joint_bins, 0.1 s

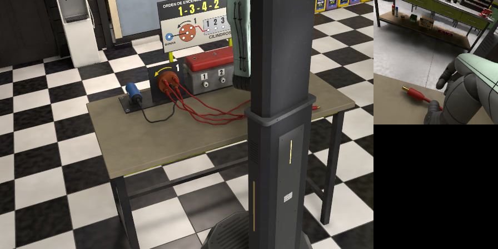R joints 67 -2 93 -37 -108 138, 79 -361 46, -12 -26 -96, -91 42 0, 16, tips 22 32 129, 23 81 130, 8 53 89, -14 48 80. Torso joints 845. Base. Camera -1036 964 1074, 71 -43 -55, -57 -82 -9

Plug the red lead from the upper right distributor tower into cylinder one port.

133 134 116 128 134 130 34 128 128 128 128 128 128 128 128 128 128 128 128 128 128 128 128
